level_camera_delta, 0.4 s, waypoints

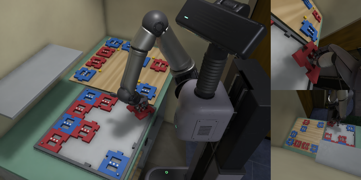R 25 772 682, 5 100 -4, 65 -1 76, 10, tips 15 36 104, 17 59 107, 3 58 109, -8 34 54. Base. Camera 1655, 0 69 73, 100 0 0

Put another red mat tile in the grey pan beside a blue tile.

R497500500500500500490t501516493i500489498m500494498r500500499 B501520524
